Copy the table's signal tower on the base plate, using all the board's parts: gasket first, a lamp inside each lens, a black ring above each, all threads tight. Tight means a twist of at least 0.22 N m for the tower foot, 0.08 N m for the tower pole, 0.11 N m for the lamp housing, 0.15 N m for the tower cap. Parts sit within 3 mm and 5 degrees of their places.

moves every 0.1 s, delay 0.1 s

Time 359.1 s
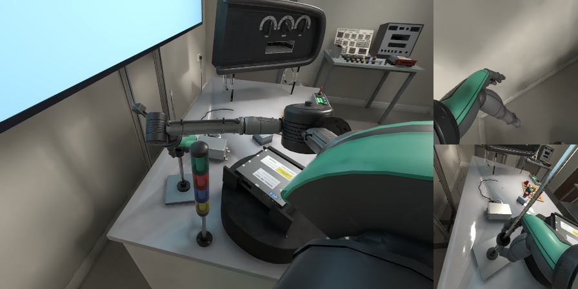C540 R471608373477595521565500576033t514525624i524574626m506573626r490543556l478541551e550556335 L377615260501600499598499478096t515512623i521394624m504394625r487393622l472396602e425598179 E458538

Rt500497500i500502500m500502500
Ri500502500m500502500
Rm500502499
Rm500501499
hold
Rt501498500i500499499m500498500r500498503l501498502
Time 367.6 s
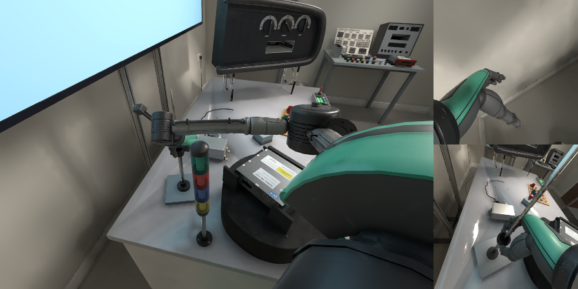C540 R471607373475595519562500579028t514529624i525571625m507573625r490543556l478542551e552557334 L377615260501600499598499478096t515512623i521394624m504394625r487393622l472396602e425598179 E458538

hold
hold
hold
Rt503509498i498494499m500495499
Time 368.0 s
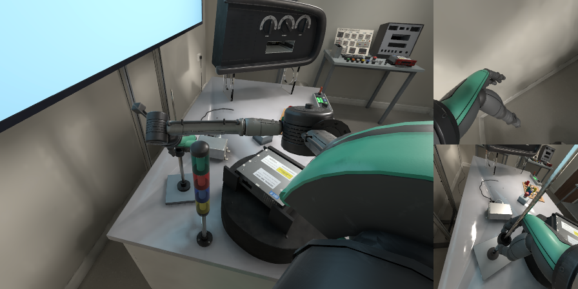C540 R471607373476595521565500576028t516529624i525571625m506573625r490543556l478542551e551558334 L377615260501600499598499478096t515512623i521394624m504394625r487393622l472396602e425598179 E458538

Rt499500500i500499500m500500501
Rt500499500i500501500m500501500
Rt500499500i500501500m500501500
Rt501498500i500502500m500502499
Rt500497500i499502500m500502500
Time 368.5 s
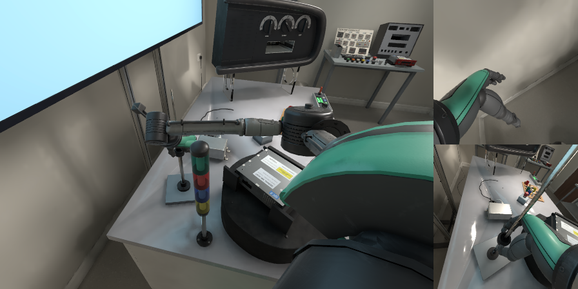C540 R471607373476595521565500576033t516526624i525574626m506576625r490543556l478542551e550558334 L377615260501600499598499478096t515512623i521394624m504394625r487393622l472396602e425598179 E458538

Rt500497500i499502500m500502500
Ri499502499m499500500
R500499500i500501500m500498500
Rm500497500
Rt500497500i500499500r500499502l501498502
Rt500496500r500497503l501498503
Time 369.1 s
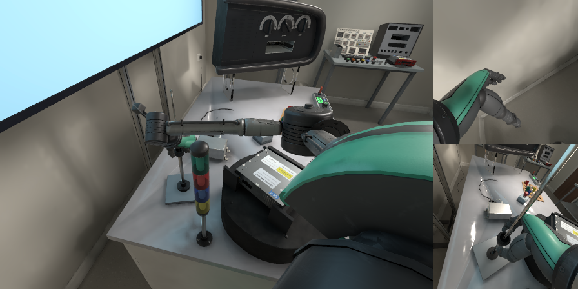C540 R471607372476595521565500576037t516524624i525576626m506575625r490543556l478542551e550558334 L377615260501600499598499478096t515512623i521394624m504394625r487393622l472396602e425598179 E458538

Rr500497503l501498503
Ri500499500r500500502
Rr500500502l500500501
R500500500500493500500l500500501
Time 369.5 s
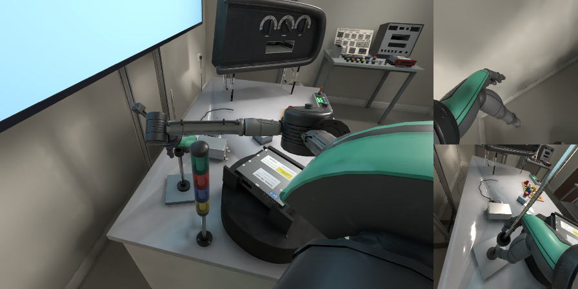C540 R471607373476595521565500576040t515520624i524575625m506575625r490540560l479539554e550558334 L377615260501600499598499478096t515512623i521394624m504394625r487393622l472396602e425598179 E458538

R501500501499480500500r500500501
R502500501499470500500t500505500i499494500r500500505l500500505
R503499501500467500500t500510500i499489500
R502499501500474501500t500501500i499499500m500498500
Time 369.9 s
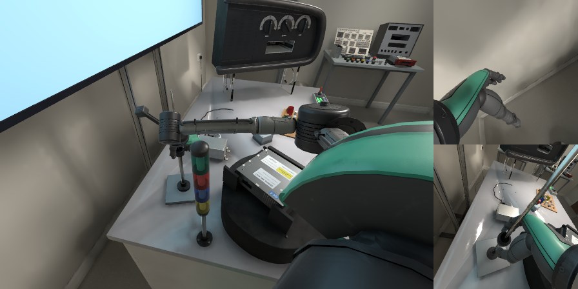C540 R472608373472595511536500593034t515524624i524572626m506574625r490540565l478539559e561554333 L377615260501600499598499478096t515512623i521394624m504394625r487393622l472396602e425598179 E458538

R500499499500486501500t500504499i499498499m500495499r500501499l501500499
Rt500512497i499494498m500492498r500500497l501500497
Rt501517495i499491497m500491497
Rt501514496i499490498r500500497l501500497
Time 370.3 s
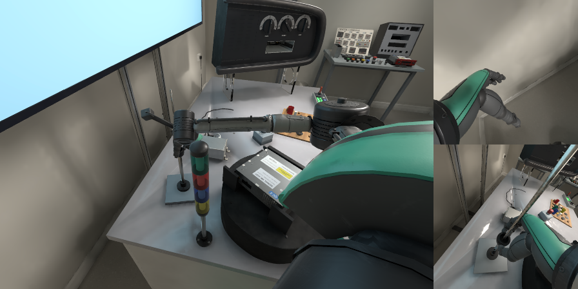C540 R472607373470595507524500597030t515528623i523573625m506572625r490540563l479539557e565553332 L377615260501600499598499478096t515512623i521394624m504394625r487393622l472396602e425598179 E458538

Rt502516496i499487498m500489497r500500497
Rl500500498
Rr500500497l500500498
R498500499500505500500l500500498e494499502
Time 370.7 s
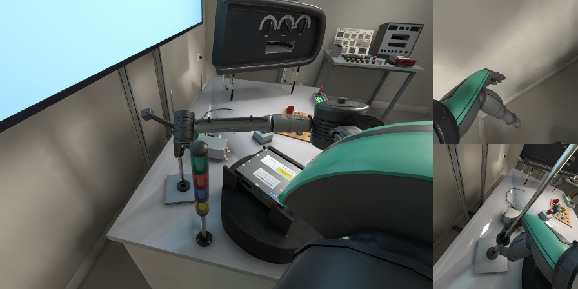C540 R472607373470595508524500597029t516528624i523572626m506571625r491540560l479539554e565553332 L377615260501600499598499478096t515512623i521394624m504394625r487393622l472396602e425598179 E458538

R498500499500514500500e484502504
R497500498500522500500t501517495i499488497r499501498l500501498
R497500498500525500500
R498500498500520499500t505517495
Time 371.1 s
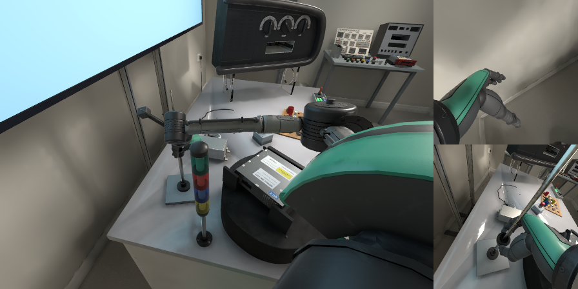C540 R472608373472595514547500588028t511528623i524571626m506572625r490541557l479540552e558555334 L377615260501600499598499478096t515512623i521394624m504394625r487393622l472396602e425598179 E458538

R499500498500511499500t508516495r500502499l500501499
hold
R500500499t510515496m499487496l500501499
hold
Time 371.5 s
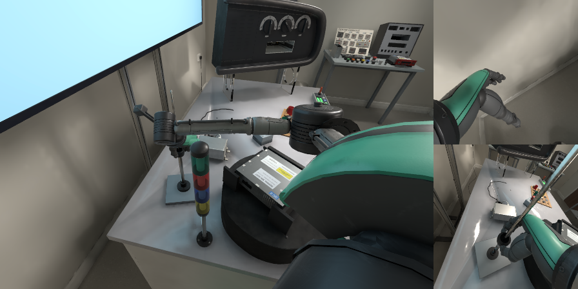C540 R471608373474595517554500584028t510529623i525571626m506572625r490542556l478541551e555556334 L377615260501600499598499478096t515512623i521394624m504394625r487393622l472396602e425598179 E458538

Rt511516496
hold
R500500499500506500500t512516496
R499500499500512500500
R499500499501513500500
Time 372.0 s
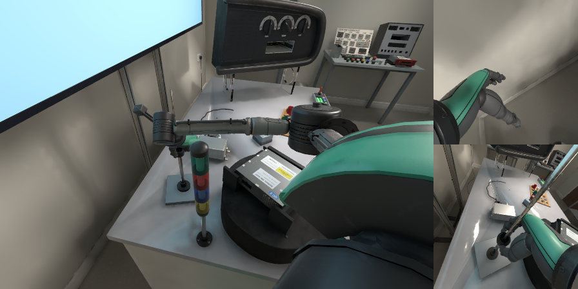C540 R471608373475595518559500580029t513528623i525571626m506572625r490543556l478542551e553557334 L377615260501600499598499478096t515512623i521394624m504394625r487393622l472396602e425598179 E458538

hold
R500500499500504500500
R500500499
hold
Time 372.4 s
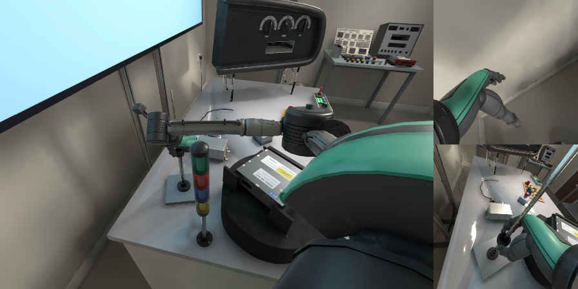C540 R471608373476595520564500576028t515528623i525571625m506572625r490543556l478542551e551558334 L377615260501600499598499478096t515512623i521394624m504394625r487393622l472396602e425598179 E458538

hold
Rt507513497i497491498m500491497
Rt502504499i499497499m500497499
Rt500499500i500501500m500501500
Rt500499500i500501500m500501500
Rt500498500i500501500m500501500
Rt500498500i500502500m500501500
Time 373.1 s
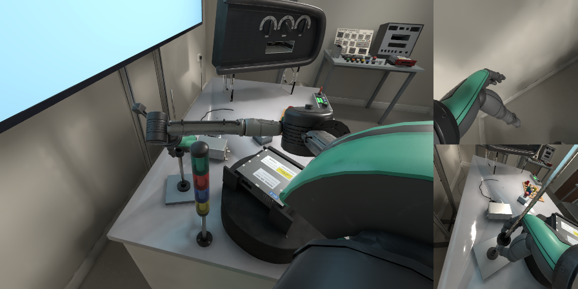C540 R471608373476595520565500576033t514526623i525573626m506574626r490543556l478542551e550558334 L377615260501600499598499478096t515512623i521394624m504394625r487393622l472396602e425598179 E458538

Rt500493501i500505500m500505500r500499501l500499501
Rt501492501i499506500m500506500r500497503
Rt501493501i499503500m500503500r500498506l500499504
Rm500499500
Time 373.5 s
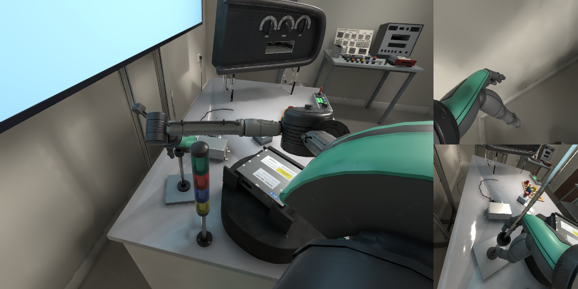C540 R471608373476595520565500576046t515518624i525579626m506580626r490540559l478540552e550558334 L377615260501600499598499478096t515512623i521394624m504394625r487393622l472396602e425598179 E458538

R500500500t500498500i499499500r500500503l501499506
R499506501r500500502l501499504
R499513501r500500502l501499504
R499517501r500500502
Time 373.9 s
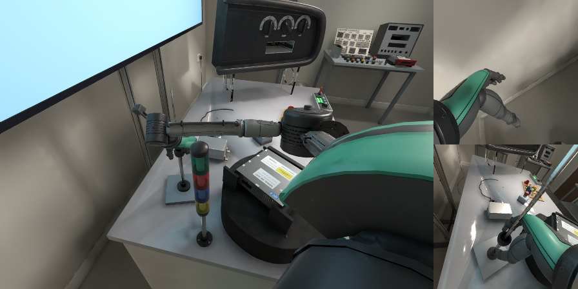C540 R471610373477595520565500576046t515516624i524578626m506578626r490540563l479539558e550559334 L377615260501600499598499478096t515512623i521394624m504394625r487393622l472396602e425598179 E458538

R498516501501500501500r500500502
R499510500r500500502
hold
R500499500
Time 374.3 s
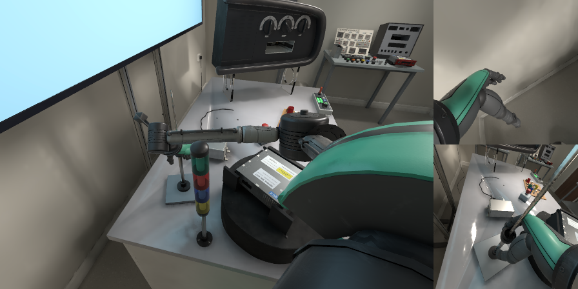C540 R471615373476595521565500576047t515516624i524578626m506578626r490540566l479539560e550561333 L377615260501600499598499478096t515512623i521394624m504394625r487393622l472396602e425598179 E458538

Rt500503500i500497500m501496500
Rt500505500i500494500m501494500
Rt500505500m500494500
Rt500504500i500494500m500494500
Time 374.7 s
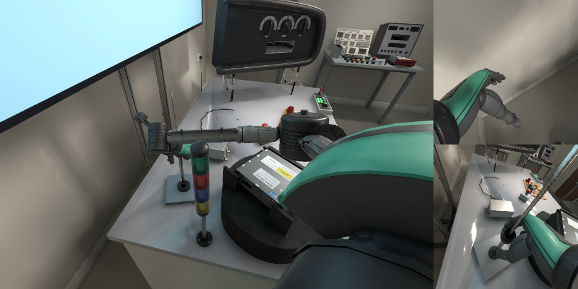C540 R471615373476595521565500576037t515520625i524573626m507572626r490540566l479539560e549561333 L377615260501600499598499478096t515512623i521394624m504394625r487393622l472396602e425598179 E458538

Rt500504500i500494500m500494500
Rt500504500i500494500m500494500
Rt500505500i500494500m500494500
Rt500505500i500494500m500494500
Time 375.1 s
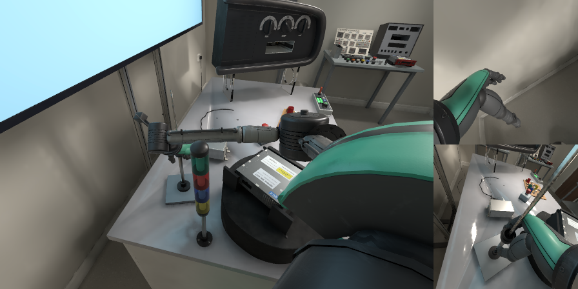C540 R471615373476595521565500576025t515525625i524566626m506565626r490540566l479539560e549561334 L377615260501600499598499478096t515512623i521394624m504394625r487393622l472396602e425598179 E458538

Rt500505500m500494500
Rt500505500i500499499m500499499
Rt500505500
Rt500505500
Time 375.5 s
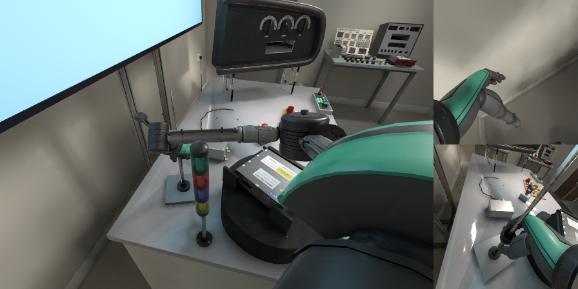C540 R471615373476595521565500576017t515531625i524563625m507562626r490540566l479539560e549561333 L377615260501600499598499478096t515512623i521394624m504394625r487393622l472396602e425598179 E458538

Rt500505500
Rt500505500
Rt500505500
Rt501512496i499494499m499493498r500500499l500500499
Rt502524489i498488496m499487494r500500497l500500497
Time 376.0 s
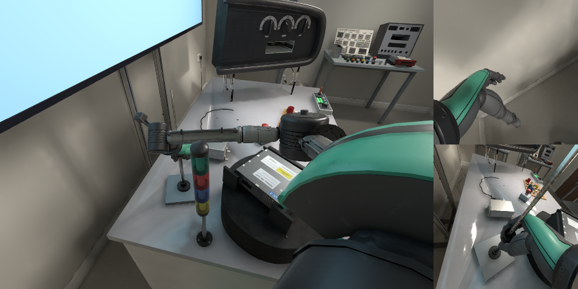C540 R471615373476595521565500576012t515537625i524564625m506563626r490540566l479539559e549561333 L377615260501600499598499478096t515512623i521394624m504394625r487393622l472396602e425598179 E458538

Rt504532483i497482493m499482491l501500497
Rt504529485r500500497
Ri498486495r500500497l501501497
Ri498487496r500500497
